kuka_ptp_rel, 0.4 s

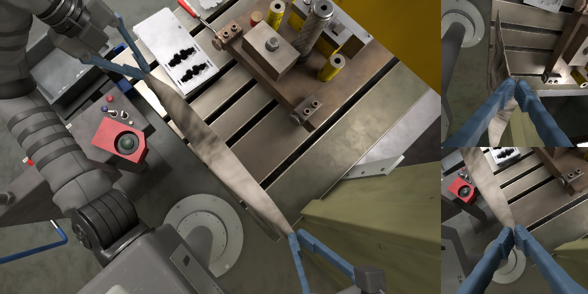R joints 141 51 -90 128 155 -76 -144, 312 -48 451, 20 57 -80, 93 -36 -3, 1. L joints 141 85 -85 109 -119 156 -114, 311 413 452, 24 -34 -91, 97 4 24, 1. Camera 259 110 947, 13 14 -98, 74 -68 0

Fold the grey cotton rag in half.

R: GRIP(3.5)
L: GRIP(1.5)
